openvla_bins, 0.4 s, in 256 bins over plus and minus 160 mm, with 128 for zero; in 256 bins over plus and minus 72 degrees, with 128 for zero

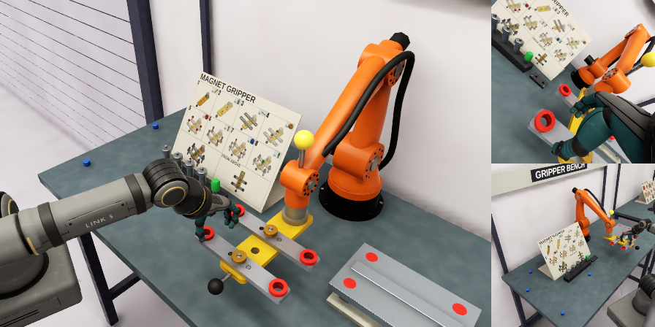R -62 137 808, -2 81 59, 75 -38 54, 56, tips 13 5 104, 17 73 105, 4 74 105. Base. Camera 782, 1 -80 -60

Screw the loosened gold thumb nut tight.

147 139 114 128 146 142 176 128 128 128 128 128 128 128 128 128 128 128 128
